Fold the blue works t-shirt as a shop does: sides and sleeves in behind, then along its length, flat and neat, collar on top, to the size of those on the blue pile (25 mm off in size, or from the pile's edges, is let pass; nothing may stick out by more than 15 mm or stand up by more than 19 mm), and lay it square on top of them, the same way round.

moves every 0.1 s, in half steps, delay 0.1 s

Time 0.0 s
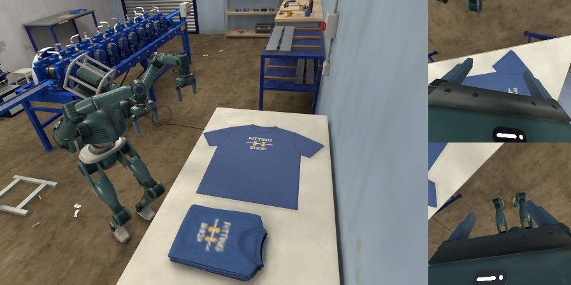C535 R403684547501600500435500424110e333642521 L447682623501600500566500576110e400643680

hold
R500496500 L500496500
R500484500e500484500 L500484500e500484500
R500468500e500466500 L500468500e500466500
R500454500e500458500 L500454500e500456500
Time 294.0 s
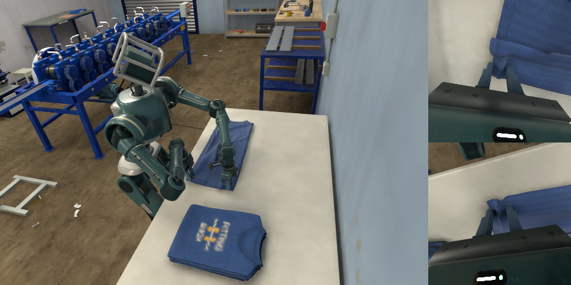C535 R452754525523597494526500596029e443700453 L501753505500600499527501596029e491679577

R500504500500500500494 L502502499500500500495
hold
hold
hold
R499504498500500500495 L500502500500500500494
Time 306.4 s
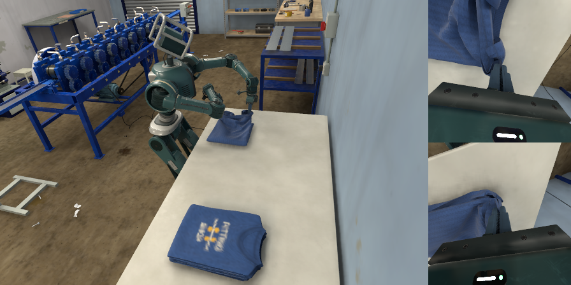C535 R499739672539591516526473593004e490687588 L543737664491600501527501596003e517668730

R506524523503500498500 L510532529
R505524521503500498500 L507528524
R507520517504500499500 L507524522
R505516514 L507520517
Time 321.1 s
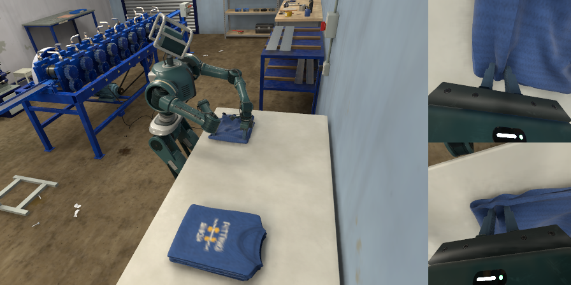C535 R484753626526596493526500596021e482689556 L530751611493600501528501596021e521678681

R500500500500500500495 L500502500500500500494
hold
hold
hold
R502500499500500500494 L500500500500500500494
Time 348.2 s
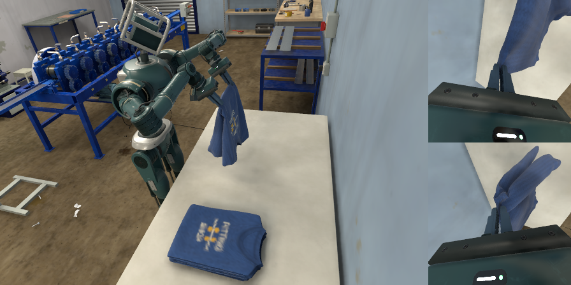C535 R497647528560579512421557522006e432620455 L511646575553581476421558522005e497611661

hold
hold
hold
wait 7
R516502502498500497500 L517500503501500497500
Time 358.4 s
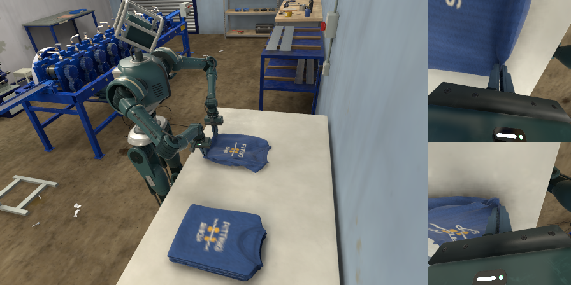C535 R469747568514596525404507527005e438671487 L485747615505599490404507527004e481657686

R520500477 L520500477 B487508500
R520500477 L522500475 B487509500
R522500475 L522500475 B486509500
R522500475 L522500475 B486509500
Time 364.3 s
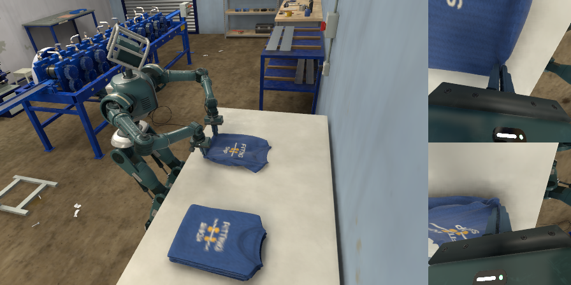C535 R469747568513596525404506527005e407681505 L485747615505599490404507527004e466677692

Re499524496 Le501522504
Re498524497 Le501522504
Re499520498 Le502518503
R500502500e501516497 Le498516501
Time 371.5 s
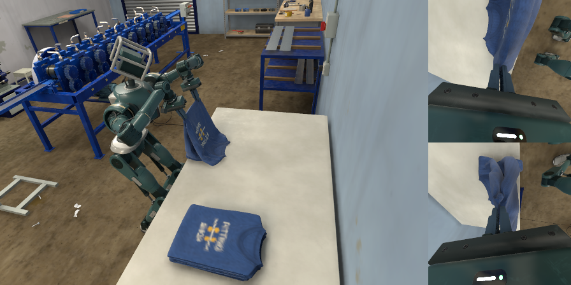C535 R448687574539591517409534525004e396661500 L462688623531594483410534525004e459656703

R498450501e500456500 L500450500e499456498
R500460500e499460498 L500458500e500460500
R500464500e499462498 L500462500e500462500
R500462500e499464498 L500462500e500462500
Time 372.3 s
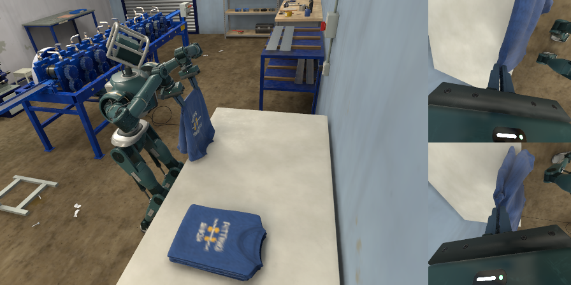C535 R448668574539591517409534525004e396643500 L462669622531594483410534525004e459638703

R500464500e499464498 L498464501e500464500
R500462500e499464498 L498464501e500464500
R500464500e500464500 L500464500e500464500
R500470500e499468498 L500470500e503466501
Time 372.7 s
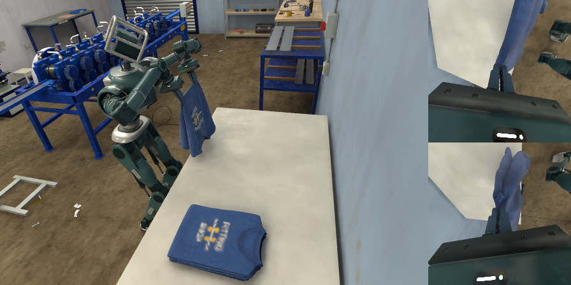C535 R448660574539591517409534525004e396635500 L462661622531594483410534525004e459630703

R500482500e498476497 L500482500e503474501
hold
hold
hold
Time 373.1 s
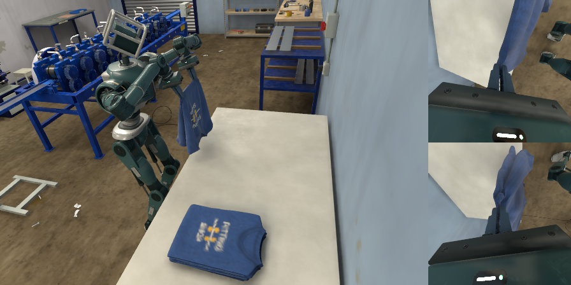C535 R448656574539591517409534525004e396630500 L462657622531594483410534525004e459624703

hold
hold
hold
hold
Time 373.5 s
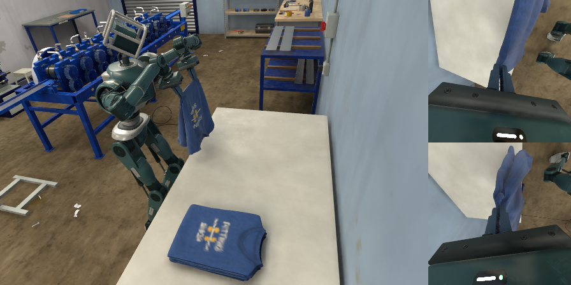C535 R448656574539591517409534525004e396630500 L462657622531594483410534525004e459625703

hold
hold
hold
B503503500
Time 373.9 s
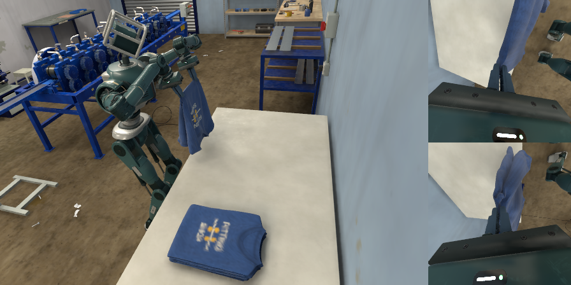C535 R448656574539591517409534525004e396630500 L462657622531594483410534525004e459625703

B508508500
B513514500
B518519500
B523524500
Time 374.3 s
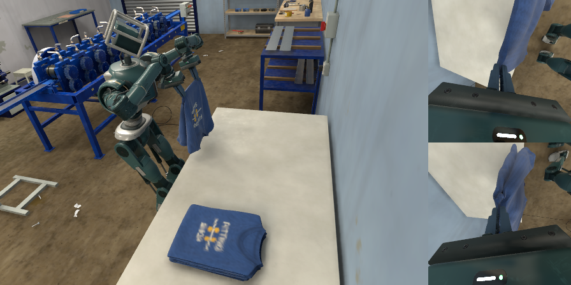C535 R451656576539590518409534525004e400630502 L466657625531594483410534525004e463624705

B528528500
B531532500
B532534501
B533535501
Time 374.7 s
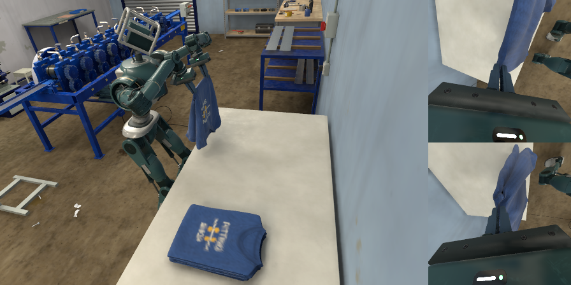C535 R466656585539591518409534525004e414630511 L480657633531594483410534525004e477624714

B534535500
B533534500
B531532500
B528529500
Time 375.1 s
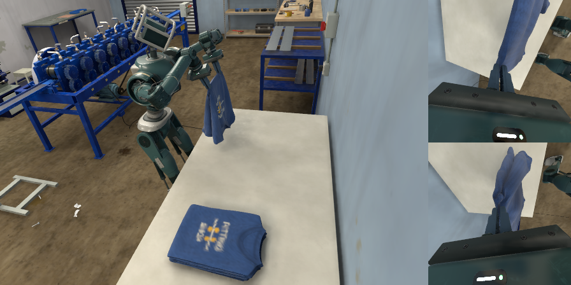C535 R485656596538591517409534525004e433630522 L499657644531594483409534525004e496625725

B524525500
B519520500
B514515500
B509509500
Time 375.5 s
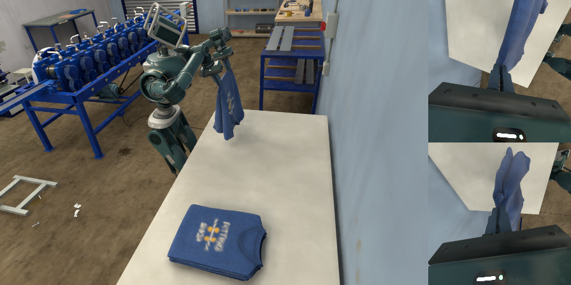C535 R498656604538591517409534525004e446630530 L513657652530594483409534525004e509625733

hold
hold
hold
hold
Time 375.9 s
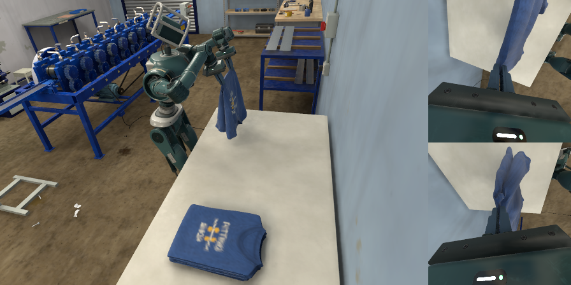C535 R501656606538591517409534525004e449630532 L515657654531594483409534525004e512625734

R501500502
hold
hold
hold
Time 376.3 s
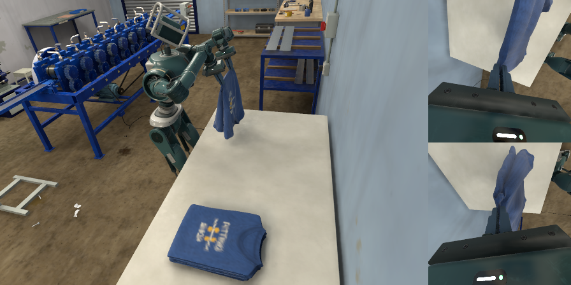C535 R501656606538591517409534525004e449630531 L515657654531594483410534525004e512625734

hold
hold
hold
hold
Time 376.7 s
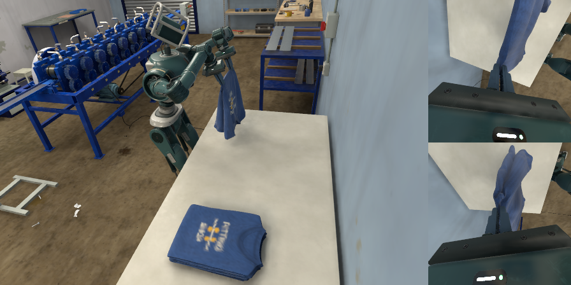C535 R501656606538591517409534525004e449630532 L515657654531594483409534525004e512625735

hold
hold
hold
hold
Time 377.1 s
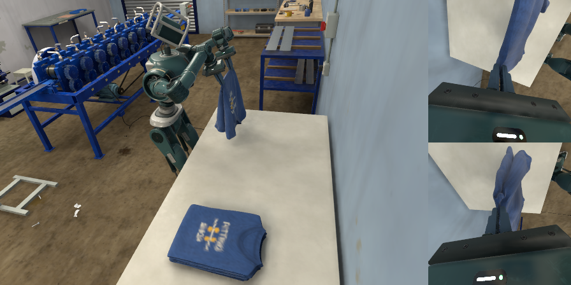C535 R501656606539591517409534525004e449630532 L515657654531594483409534525004e512625735

hold
hold
hold
hold
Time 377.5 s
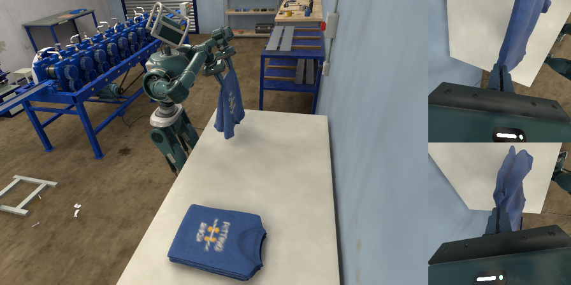C535 R501656606538591517409534525004e449630532 L515657654531594483409534525004e512625735

hold
hold
hold
hold
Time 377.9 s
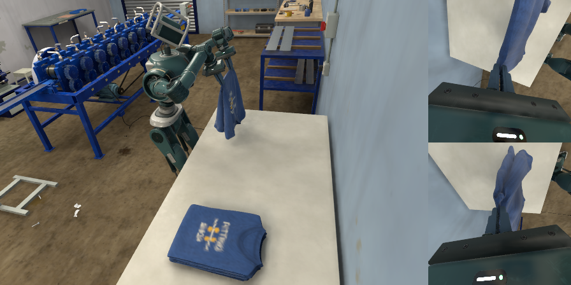C535 R501656606538591517409534525004e449630532 L515657654531594483409534525004e512625735

hold
hold
hold
hold
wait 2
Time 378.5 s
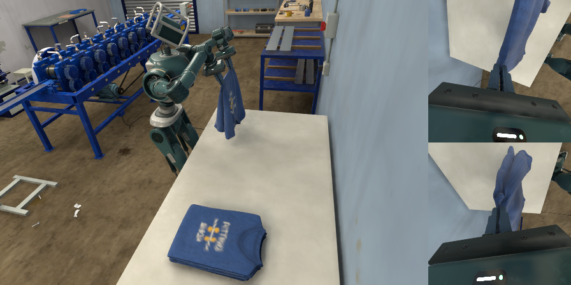C535 R501656606538591517409534525004e449630532 L515657654531594483409534525004e512625735

hold
hold
R507500503500494500500 L496500505500494500500
R513500505500488500500 L491500511500488500500
R517500508500484500500 L488500515500484500500
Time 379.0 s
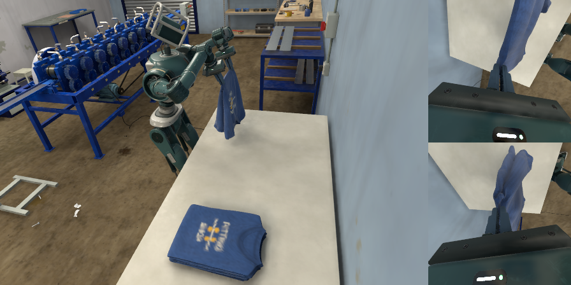C535 R501656606538591518409534523004e450630532 L515657654531594483409534523004e512624735

R518500509501480497500 L488500515500480500500
R521500510501478497500 L486500515500478500500
R524498510502478499500 L486500515502478499500
R525500515500478500500 L485500517502478499500
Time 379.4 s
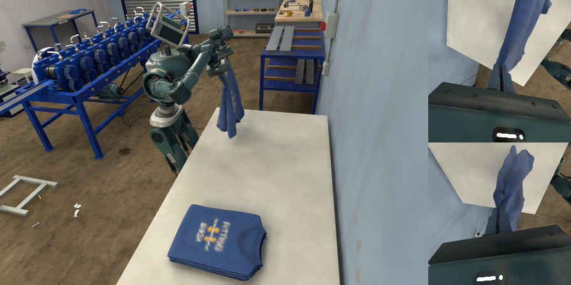C535 R506656608536590523407535510004e452632533 L512657657534593487407535510004e511623735

R526500516499476498500 L484500518500476500500
R527500518501474497500 L484500518500474500500
R528500520501474497500 L484500516502474499500
R530500523501474497500 L483500514502474499500e486470500
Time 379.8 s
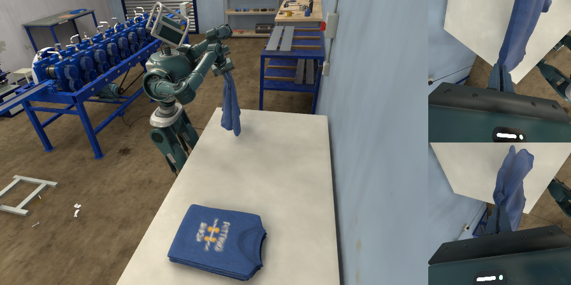C535 R511656611532590530407536493004e457634535 L509657661536593494407536493004e510620735

R531500525502474499500 L482500517499472498500e478462503
R531500527502472499500 L482498517499472498500e484470501
R530498530501470497500 L484500516500472500500e489476495
R531500532501472497500 L486500515502472499500e484472494
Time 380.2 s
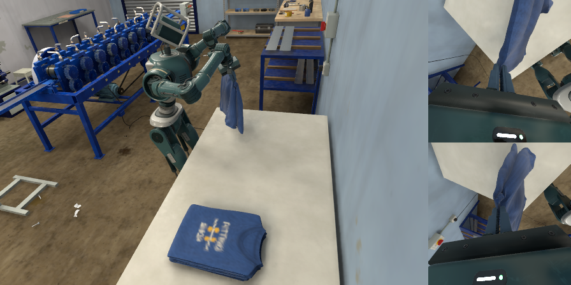C535 R518657617526589536411537474004e463636540 L505657665538593502411537474004e507614735

R530500533502472499500 L483500514502472499500e479466495
R529500536502472499500 L483500514500472500500e482472495
R529498536501472497500 L485498513500470500500
R529500539501472497500 L487500513502470499500
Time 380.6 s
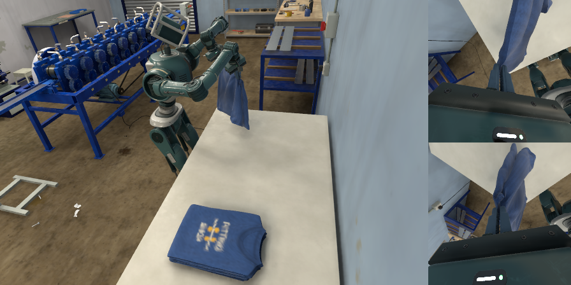C535 R525657624518589542419538455004e471637547 L501657668537592511419538456004e503607734

R527500540502472499500 L489500512502472499500
R525500541502472499500 L490500510502474499500e484476494
R526502542502472499500 L491502511500474500500e476470497
R525502544502474499500 L492502510500472500500e482478498
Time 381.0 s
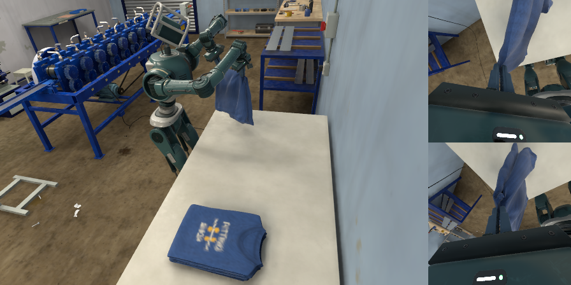C535 R531657633510589545431539439004e478637557 L499657671535592519430539440004e501603732

R525502544502476499500 L493502512502474499500
R522502543502476499500 L495502511503476501500
R519502543502476499500 L495502511500476500500
R519502543501478497500 L497502509500476500500
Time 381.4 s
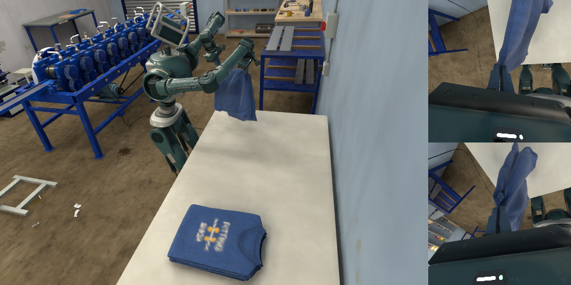C535 R536657643501588547444540427004e484637569 L497658673530592527443540428004e498600731

R519502543501478497500 L497504509502478499500
R518504541502478499500 L498504508502480499500
R514504539502480499500 L498502508500480500500
R513502537502482499500 L500502507500480500500
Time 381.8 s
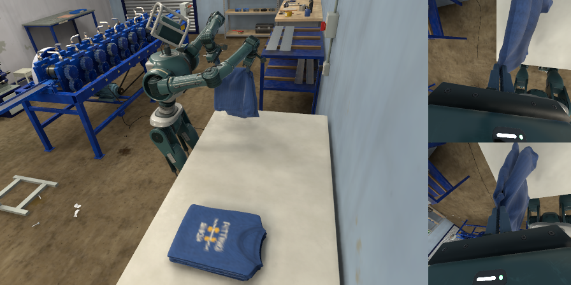C535 R540658652493588547458541419004e488636583 L497658675526591532457540419004e498599730

R512502535502484499500 L500504507502482499500
R513502533502486499500 L500504507503484501500
R511502531500486500500 L501502509501486502500
R510502529500486500500 L503502508500488500500
